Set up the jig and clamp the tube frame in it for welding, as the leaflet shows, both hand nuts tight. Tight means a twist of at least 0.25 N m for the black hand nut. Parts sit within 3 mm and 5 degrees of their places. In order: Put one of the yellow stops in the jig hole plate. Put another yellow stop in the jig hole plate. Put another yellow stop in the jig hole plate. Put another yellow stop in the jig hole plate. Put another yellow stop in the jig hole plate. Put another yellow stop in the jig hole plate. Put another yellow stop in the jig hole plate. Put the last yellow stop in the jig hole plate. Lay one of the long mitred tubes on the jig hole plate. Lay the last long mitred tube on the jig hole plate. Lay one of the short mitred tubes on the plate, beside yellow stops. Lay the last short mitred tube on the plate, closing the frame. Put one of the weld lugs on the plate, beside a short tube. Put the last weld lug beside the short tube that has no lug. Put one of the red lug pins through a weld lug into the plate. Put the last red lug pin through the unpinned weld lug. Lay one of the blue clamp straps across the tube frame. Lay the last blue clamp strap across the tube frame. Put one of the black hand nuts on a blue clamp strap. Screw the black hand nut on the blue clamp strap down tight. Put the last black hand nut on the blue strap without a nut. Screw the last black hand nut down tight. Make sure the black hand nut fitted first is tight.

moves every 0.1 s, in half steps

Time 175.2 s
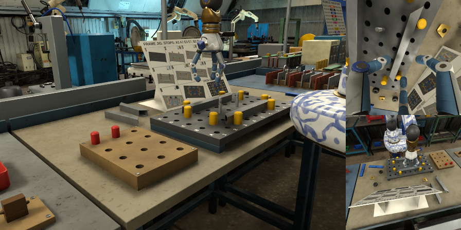C516 R532541488500600500444500583062t500461647i534519647m467520647e587429451

R521500519 B500514499
R518500519 B500513500
R516500518 B500512501
R518498519 B499511500
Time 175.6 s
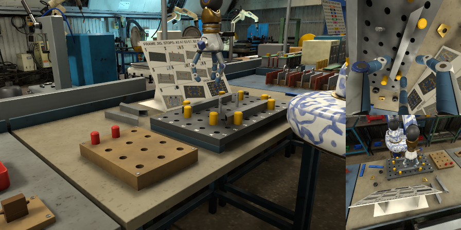C516 R532541488500600499444500583062t500461647i534519647m467520647e585429448

R516498515 B500511500
R513500515 B500510500
R512500514 B500510500
R512500511 B500509500
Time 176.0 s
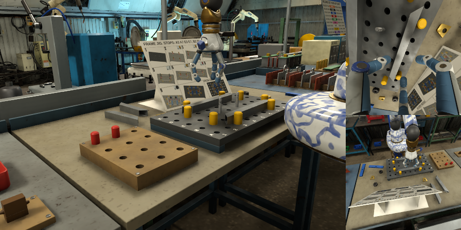C516 R532541488500600499444500583062t500461647i534519647m467520647e583428446

R512498511 B500508500
R509500511 B500507500
R510500509 B500506500
R507500507 B500505500
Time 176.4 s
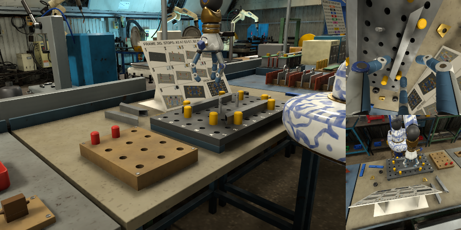C516 R532541488500600500444500583062t500461647i534519647m467520647e582428445

R506500505 B499504500
R506498505 B500503500
R504498504 B500503500
hold
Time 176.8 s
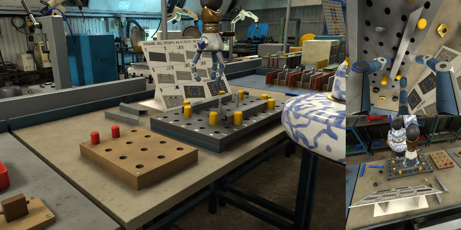C516 R532541488500600500444500583062t500461647i534519647m467520647e582428444

hold
R501500499
R503500500 B500500501
R503500500 B500500502
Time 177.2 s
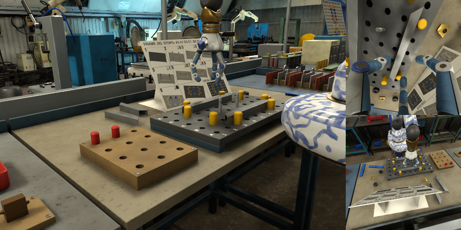C516 R532541488500600500444500583062t500461647i534519647m467520647e581428444

R506500503501502499500 B501500504
R507500507 B501500505
R509500508500502500500 B501500506
R512498508500504500500 B501500508
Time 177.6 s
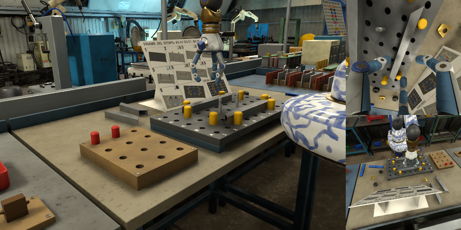C516 R532541488500600500444500583062t500461647i534519647m467520647e581428444

R513498509500504500500 B502500509
R513500512500504500500 B502501510
R515500514500504500500 B502501511
R518500513500506500500 B502500512
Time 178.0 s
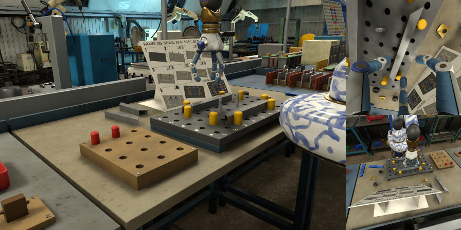C516 R532541487500600500444500583062t500461647i534519647m467520647e580428443

R522500515500506500500 B502500513
R523500519500506500500 B502500514
R522500517500506500500 B503501516
R523500519500506500500 B503501517
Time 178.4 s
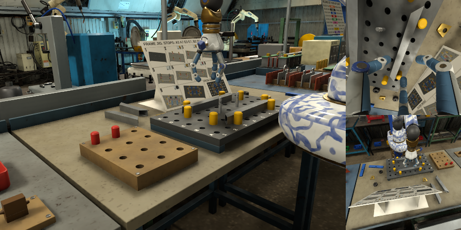C516 R532541488500600500445500583062t500461647i534519647m467520647e580427443

R525500520500506500500 B503501517
R526498519500508500500 B503500518
R528498520500508500500 B503500519
R528500523500508500500 B503500521
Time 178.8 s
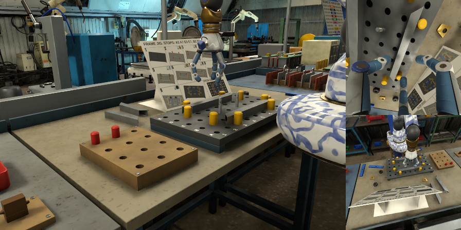C516 R532541488500600500444500583062t500461647i534519647m467520647e579427442

R532500524500508500500 B503501521
R532500524500508500500 B504501522
R532500524500508497500 B504501522
R532500527500510497500 B504500523
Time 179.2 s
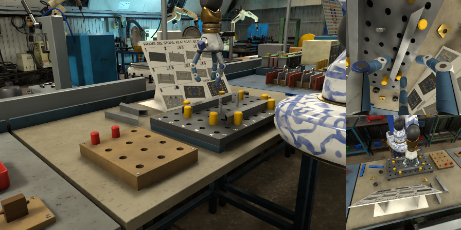C516 R532541487501600500444501583062t500461647i534519647m467520647e577426442

R535500527500510500500 B504500523
R535498527500510500500 B504501524
R535498527500510500500 B504501525
R535500527500510500500 B504501526
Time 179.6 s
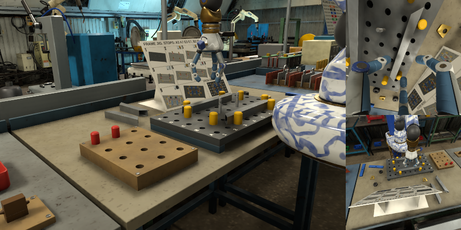C516 R532541487500600500444501583062t500461647i534519647m467520647e576426441

R538500530500510500500 B504501525
R538500530500510500500 B504501525
R537498528500510500500 B504500526
R538500530501510499500 B505500526
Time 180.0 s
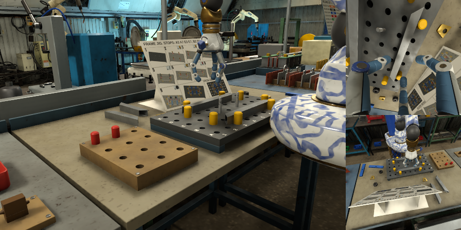C516 R532541488500600499444501583062t500461647i534519647m467520647e575425440

R538500530501512499500 B505501526
R537500528500512500500 B504501526
R539500528500510500500 B504501527
R541500529500510500500 B504501527
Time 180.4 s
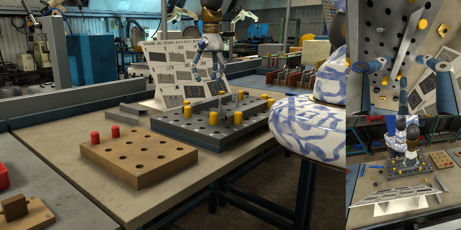C516 R533541487500600500444500583062t500461647i534519647m467520647e573425439

R538500530500510500500 B505501526
R537498528500510500500 B505500526
R538498530500510500500 B504500526
R535500530501510499500 B504501525
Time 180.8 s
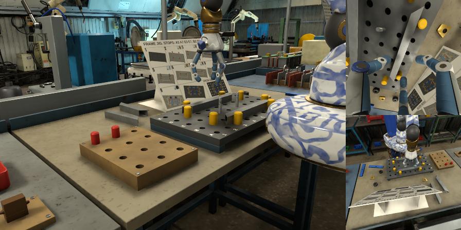C516 R533541488500600499444501583062t500461647i534519647m467520647e571424438

R535500527501510499500 B504501525
R535500527500510500500 B504501525
R535500527500510500500 B504501524
R535498527500510500500 B504501523
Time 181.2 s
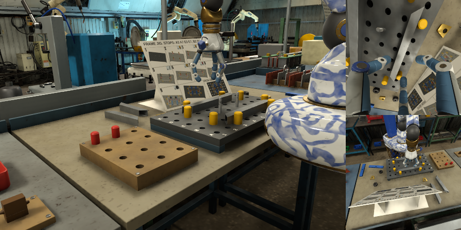C516 R532541487500600500444500583062t500461647i534519647m467520647e569424437

R532500524500510500500 B504500523
R534500525500510500500 B504500523
R532500524501508499500 B504500522
R529498524501508499500 B503501521
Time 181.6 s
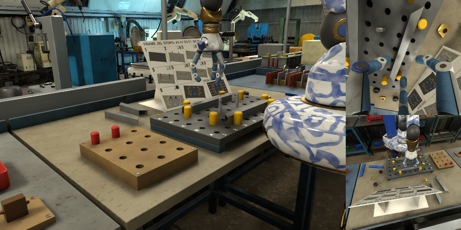C516 R532541487500600500444500583062t500461647i534519647m467520647e568424436

R528498523500508500500 B503501520
R529500521500508500500 B503501519
R526500522500506500500 B503500518
R523500519500506500500 B503500517
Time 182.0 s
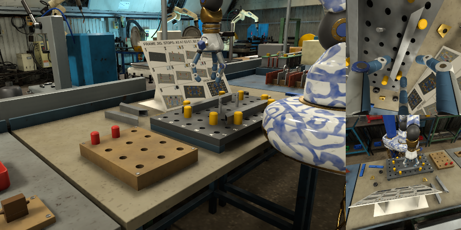C516 R532541488500600500444500583062t500461647i534519647m467520647e567424435

R523500519500506500500 B503500517
R521500516500506500500 B503501516
R521500516500506500500 B502501514
R519500515501506499500 B502500513
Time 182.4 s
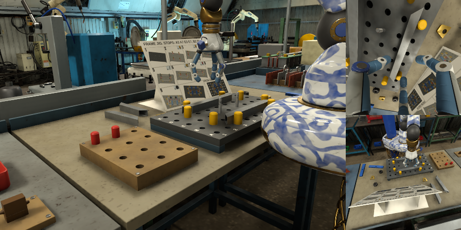C516 R532541487500600500444500583062t500461647i534519647m467520647e565424434

R519500515501506499500 B502500512
R516500512500504500500 B502500511
R513498509500504500500 B502501510
R513498509 B502500509
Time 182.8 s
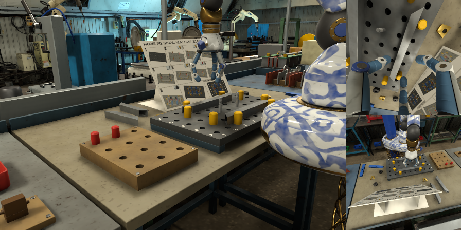C516 R532541487500600500444500583062t500461647i534519647m467520647e564424433

R510500509500502500500 B501500508
R509500508500502500500 B501500506
R509500505500502500500 B501500505
R506500503500502500500 B501500504
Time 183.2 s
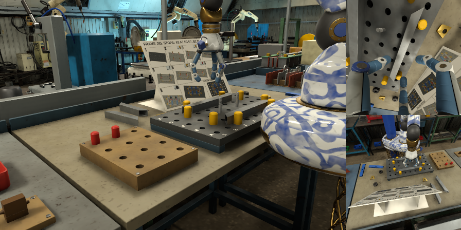C516 R532541487500600500444500583062t500461647i534519647m467520647e564424433

R503500503 B500500503
hold
R501498501
hold
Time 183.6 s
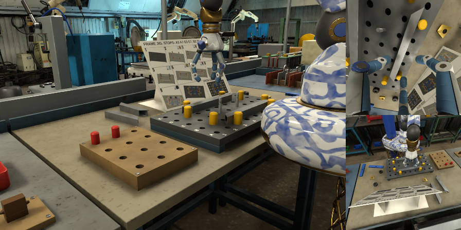C516 R532541487500600500444500583062t500461647i534519647m467520647e564424433

hold
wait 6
R494500497500504500500
R486502495500508500500
R476502491500514500500
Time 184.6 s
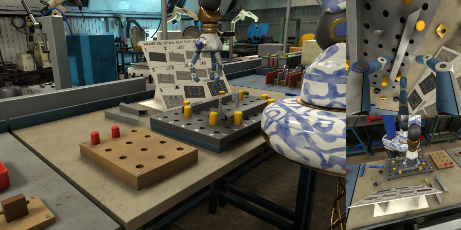C516 R531541487500600500447500585062t500461647i534519647m467520647e563424433

R467502489500518500500
R457502485500524500500
R450504481500528500500
R443504480500532500500
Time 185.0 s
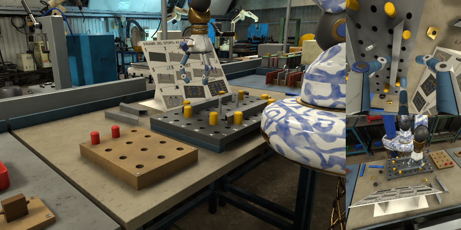C516 R521541483501600500464500593062t500461647i534519647m467520647e559426432

R438506479500534500500
R434506480501536501500
R434504480500538503500
R435504479499538501500
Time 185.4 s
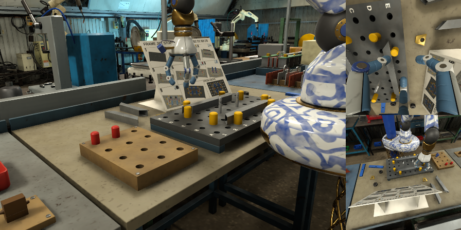C516 R507542478500600500490500599062t500461647i534519647m467520647e551429429

R435504479500536500500
R435506479501536501500
R434506480501536501500
R429508486500536503500
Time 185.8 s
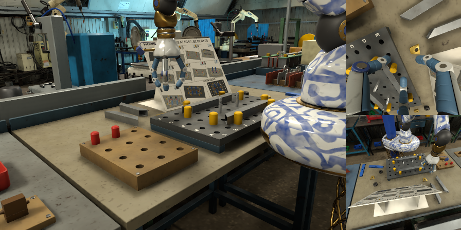C516 R494544474501600500516500599062t500461647i534519647m467520647e542434427

R423512492499536501500
R419516499500538500500
R415518506501538501500
R413520512501534501500
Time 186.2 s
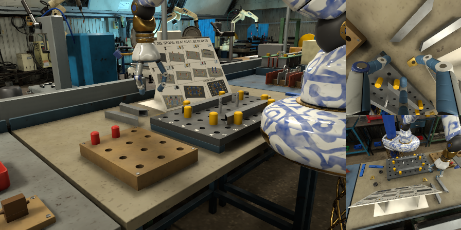C516 R476547474501600500542500591062t500461647i534519647m467520647e532445426

R413524515500532503500
R420526516500530503500
R430526517500526503500
R445530515500520503500
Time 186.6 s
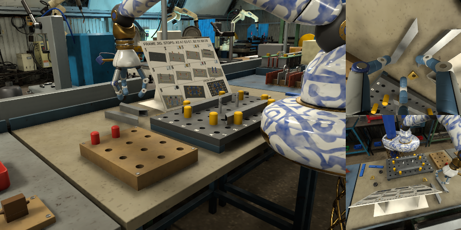C516 R460552477501600499559500580062t500461647i534519647m467520647e522461431

R461538510501514501500
R480540507501508501500
R493538502
R500530500
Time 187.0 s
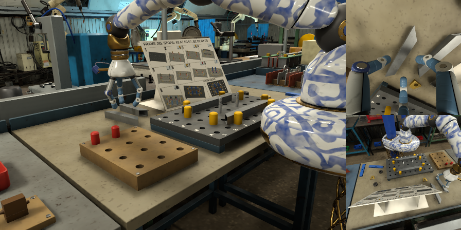C516 R456560478501600500564500577062t500461647i534519647m467520647e518471434

R500520500
R501510499
hold
hold
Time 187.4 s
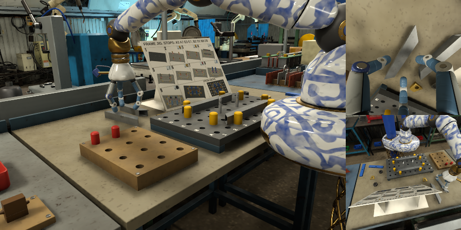C516 R456562478500600500563500577062t500461647i534519647m467520647e518472434

hold
hold
R500508500
R500516500
R500526500
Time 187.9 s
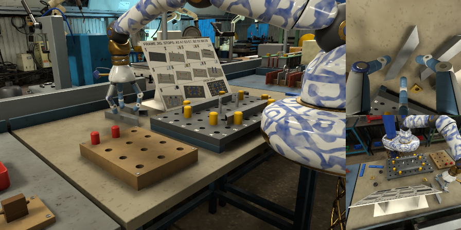C516 R456565478500600500563500577062t500461647i534519647m467520647e518472434

R500530500
R500528500
R500522500
R500518500
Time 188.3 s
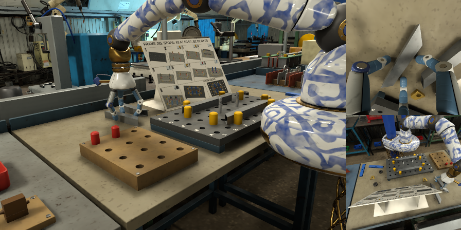C516 R456570478500600500563500577062t500461647i534519647m467520647e517475434

R500512500
R500506500
hold
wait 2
Rt500505500i496498500m504497500
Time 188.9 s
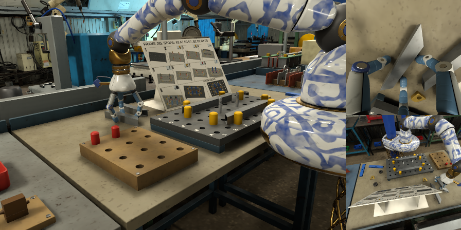C516 R456571478500600500563500577062t500461647i534519647m467520647e517476434

hold
Rt500505500i496498500m504497500
Rt500505500i496498500m504498500
Rt500505500i496498500m504498500
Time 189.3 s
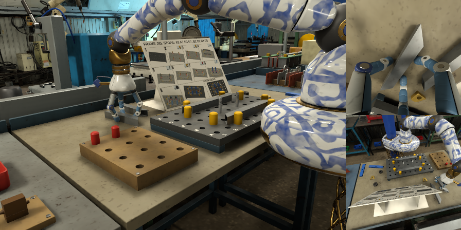C516 R456571478500600500563500577051t500467647i529517646m471516647e517476434

Rt500505500i496498500m504498500
Rt500505500i496498500m504498500
Rt500505500i496498500m504498500
Rt500505500i496498500m504498500
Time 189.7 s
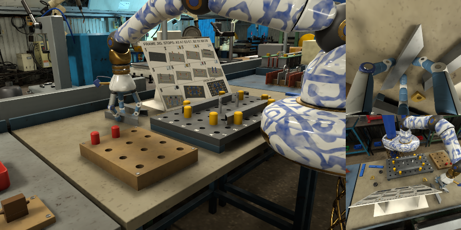C516 R456571477500600500563500577040t500473647i525514646m476514647e517476434

Rt500499500i496497500m504498500
Rt500498500i496497500m504497500
Ri496497500m504497500
Ri501500500m504497500
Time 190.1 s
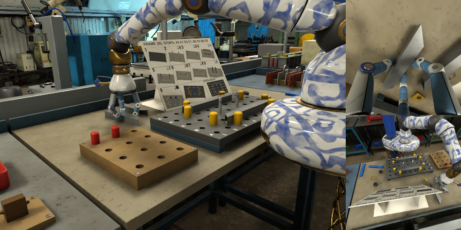C516 R456571478500600500563500577034t500472647i521512647m480512647e517476434

Rm505497500
Rm505497500
Rm505496500
Rm506496499
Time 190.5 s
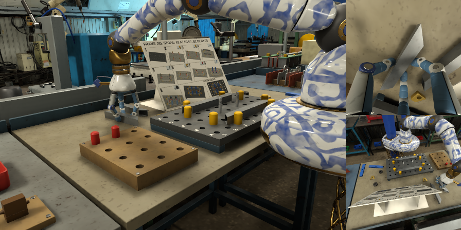C516 R456571478500600500563500577033t500472647i522513647m484511648e517476434

Rt500505498i495497498m506495497
Rt500514495i484491493m515490491
Rt500522490i475486486m523485483
Rt500524489i478486486m523483482
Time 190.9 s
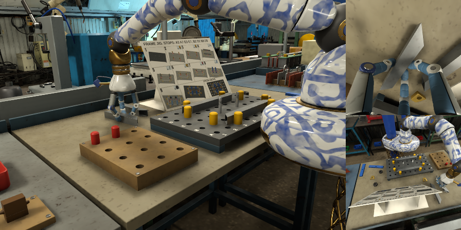C516 R456572478500600500563500577019t500473646i511509642m493509644e517476434

Rt500524489i483487488m519484484
Rt500525489i488488491m515483487
hold
Rt500524489
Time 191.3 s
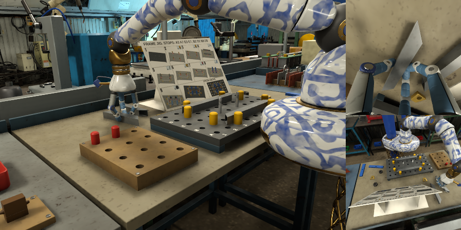C516 R456572478500600500563500577016t500474646i508509641m496509643e517476434

Ri486488490
hold
Rm513482487
R501494501
R501488501
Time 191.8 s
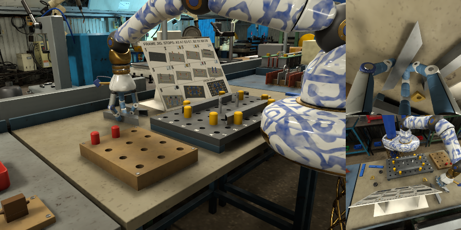C516 R456571478500600500563500577016t500474646i508509642m496509643e517476434

R500480500
R500474500
R500464500m513481487
R503456500
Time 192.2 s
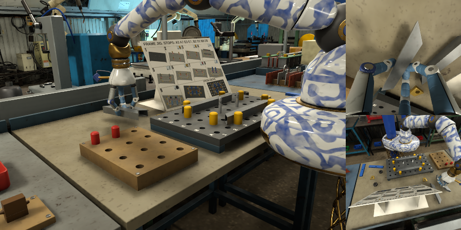C516 R456565478500600500563500577016t500474646i508509642m496509643e518474434

R501446499
R500440500
R510436495m512480486
R526436489500502500500
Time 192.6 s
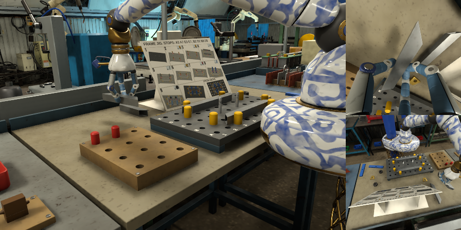C516 R457553477500600500563500577016t500474646i507509642m496509643e520467433

R546448482
R564466475499504499500
R574484470499504499500
R577492470
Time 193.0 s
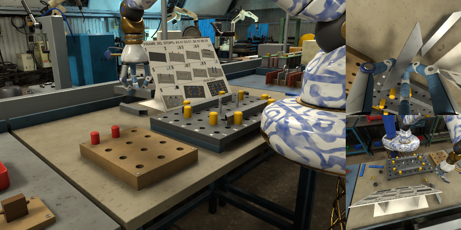C516 R470547472499600500565500576016t500474646i507509642m496509643e526451426

R578496471499504499500m512479487
R578496471499504499500
R577498470500504497500
R575498468501504499500
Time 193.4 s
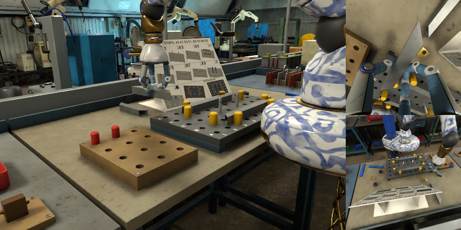C516 R486547465500600500567500574016t500474646i507509642m496509643e535439420

R574496470500504500500
R575494471499504499500
R577494473
R578496474500504497500t501525488m511478487
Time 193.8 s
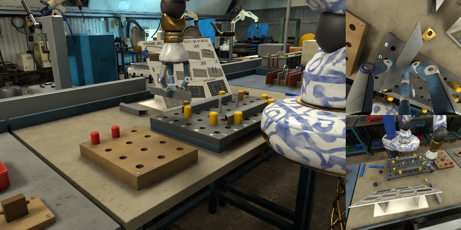C516 R502546459499600500569501572016t500474646i507509642m496509643e545430416

R577496475
R573496477499504499500
R564498477499504499500
R557500479
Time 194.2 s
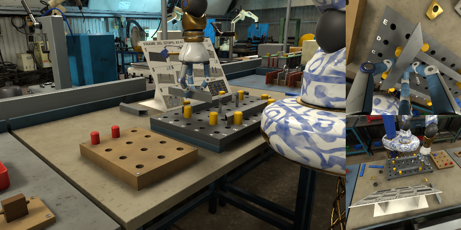C516 R516546454499600500571501570015t500474646i507509641m495508643e556424414

R550500481501502499500
R542502484
R532506489499502499500
R521514492499502499500
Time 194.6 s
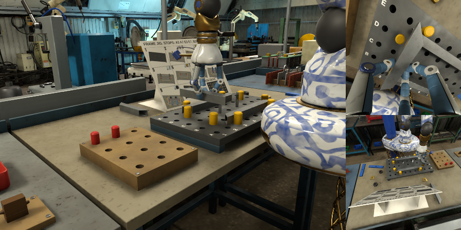C516 R524548451500600500572500569015t500474646i507509641m495508643e562421413

R510518495
R506516497t501525488i488488490m510478487
R501510499
hold
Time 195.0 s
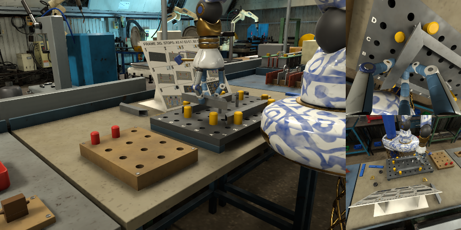C516 R525551451500600500572500569015t500474646i507509641m495508643e560422414

hold
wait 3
R500500500499500501500t501525488i489488490m509478488
hold
R503502500497502503500
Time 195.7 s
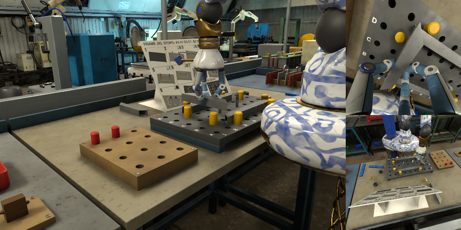C516 R525551451500600499572501569015t500474646i507509641m495508643e560422414

R504502498497502503500
R503504500496500502500
R503506500
R500508500499500501500
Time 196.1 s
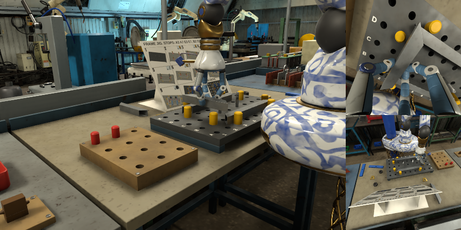C516 R526552450499600497572503569015t500474646i507509641m495508643e559422415

R500508500
R500510500m508477488
R501508499
R500506497
